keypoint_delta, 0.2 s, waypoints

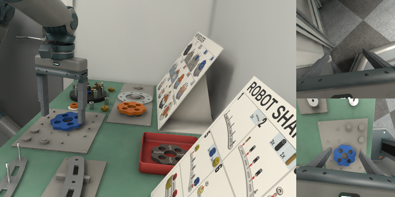R -214 323 686, 0 100 0, -97 0 25, 104. L -389 920 1063, 44 89 -12, -25 -1 -97, 128. Camera 1218, 3 35 94, 100 -8 0

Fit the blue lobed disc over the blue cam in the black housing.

R492500491513495514514505515 L500500500500500500500500500
